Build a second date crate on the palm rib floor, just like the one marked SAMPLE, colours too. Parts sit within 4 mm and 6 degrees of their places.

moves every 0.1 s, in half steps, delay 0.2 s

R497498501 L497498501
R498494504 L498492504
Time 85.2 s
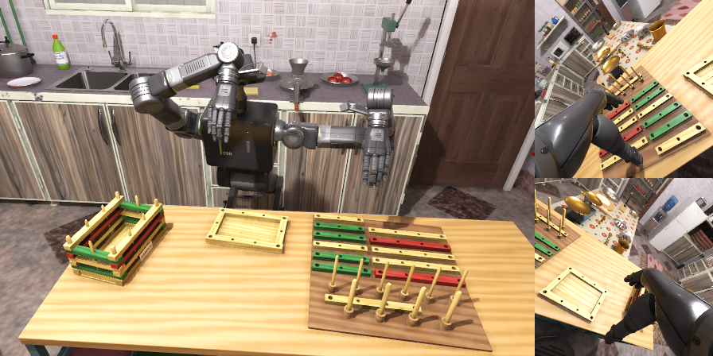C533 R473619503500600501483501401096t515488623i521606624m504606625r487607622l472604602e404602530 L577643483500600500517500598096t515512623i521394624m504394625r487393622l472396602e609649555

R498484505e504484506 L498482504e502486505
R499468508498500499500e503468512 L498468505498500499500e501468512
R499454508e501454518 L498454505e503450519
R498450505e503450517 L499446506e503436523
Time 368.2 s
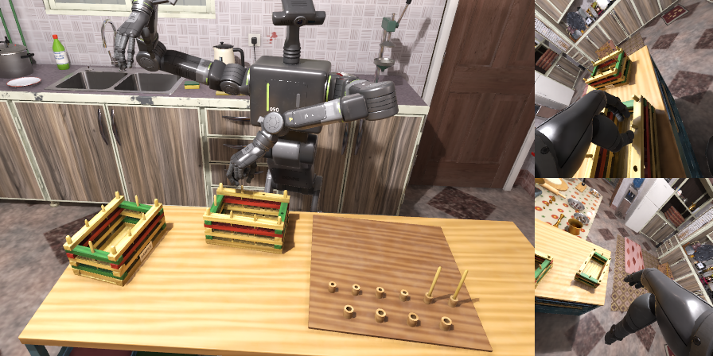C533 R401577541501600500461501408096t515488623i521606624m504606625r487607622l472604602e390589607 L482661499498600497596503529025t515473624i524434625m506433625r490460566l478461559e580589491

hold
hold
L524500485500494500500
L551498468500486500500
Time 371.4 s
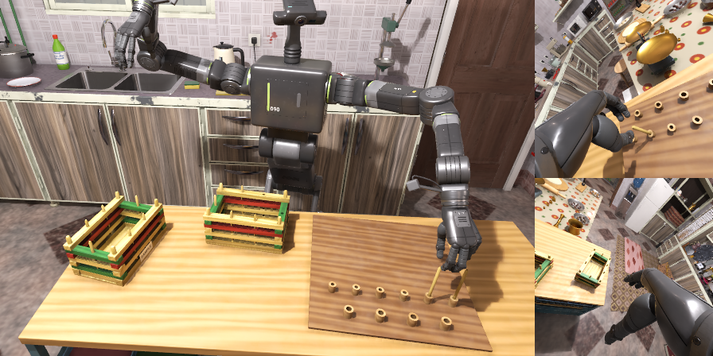C533 R401577541501600500461501408096t515488623i521606624m504606625r487607622l472604602e390589607 L612661409500600500494500600025t515473624i524434625m506433625r490460566l478461559e630599508

hold
L499498502
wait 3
L498510504
L498522505
L499530506
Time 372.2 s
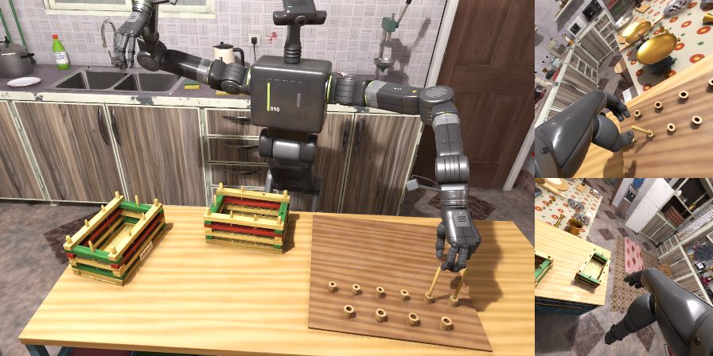C533 R401577541501600500461501408096t515488623i521606624m504606625r487607622l472604602e390589607 L611661409500600500494500600025t515473624i524434625m506433625r490460566l478461559e630599509

L501526503
L499526502
L499524502
L499514502
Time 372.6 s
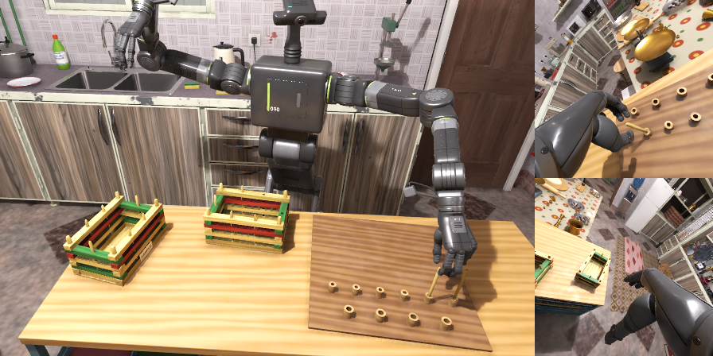C533 R401577541501600500461501408096t515488623i521606624m504606625r487607622l472604602e390589607 L611667410500600500494500600025t515473624i524434625m506433625r490460566l478461559e630601509

L500504500
hold
Lt500498500i500501500m500502500
Lt500496500i500504500m500504500
Lm500504500
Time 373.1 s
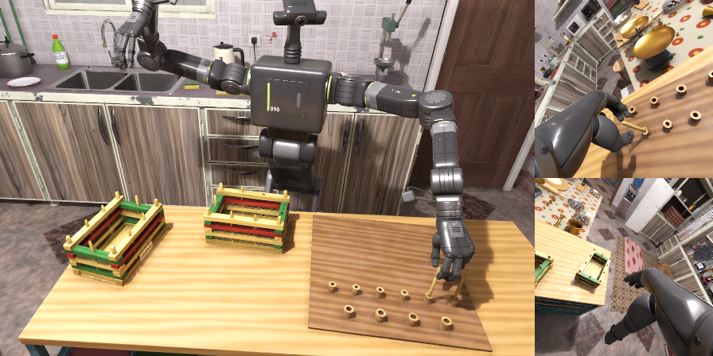C533 R401577541501600500461501408096t515488623i521606624m504606625r487607622l472604602e390589607 L611669410500600500494500600025t515473624i524434625m506433625r490460566l478461559e630602508

Lt500497500i500504500m500505500
Lt500497500i500504500m500505500
Li500504500m500505500
Lt500497500i500504500m500505500
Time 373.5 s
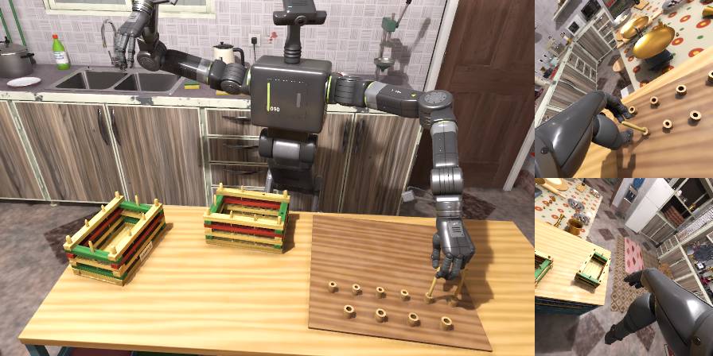C533 R401577541501600500461501408096t515488623i521606624m504606625r487607622l472604602e390589607 L611669410500600500494500600016t515469624i524438625m506437625r490460566l478461559e630602508

Lt500497500i500504500m500505500
Lt500497500i500504500m500505500
Lt500497500i500504500m500505500
Lt500497500i500505500m500504500
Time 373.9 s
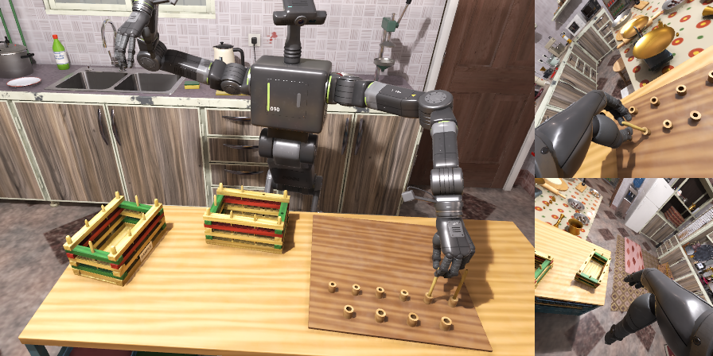C533 R401577541501600500461501408096t515488623i521606624m504606625r487607622l472604602e390589607 L611669410500600500494500600007t515466624i524443625m506444625r490460566l478461559e630602508

Lt499496500i500505500
Lt500499500i499500500
Lr500500499
Ll501500499
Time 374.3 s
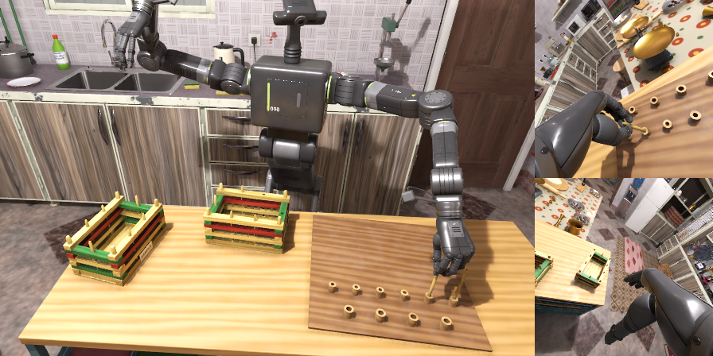C533 R401577541501600500461501408096t515488623i521606624m504606625r487607622l472604602e390589607 L611669410500600500494500600000t515463624i525448626m506449626r490460566l478461559e630602508

Lt500498499i500502499m500502499
hold
Lt500498500r500500499
L499484502
